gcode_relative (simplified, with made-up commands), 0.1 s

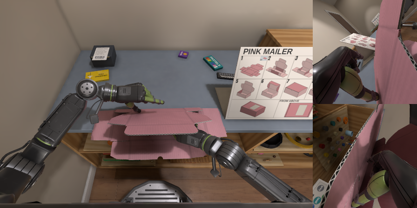R 384 -111 10, 85 2 -52, -2 100 0, 72, tips 14 -13 123, 15 106 124, 6 43 74, -10 40 66, -21 39 60. L 420 26 106, 13 -56 -82, 5 83 -56, 66, tips 17 8 123, 15 -104 124, 6 -44 74, -10 -40 66, -21 -39 60. Base. Head 0 54. Camera 91 0 571, 59 0 -81, 0 -100 0

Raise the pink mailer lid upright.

T1 G91 G1 X-0.3 Y-0.1 Z0.1 A0.0 B0.0 C0.0 S57.5
T1 M100 (thumb) -1.4 0.3 0.1
T2 G91 G1 X0.0 Y0.0 Z0.0 A0.0 B0.0 C0.0 S67.3
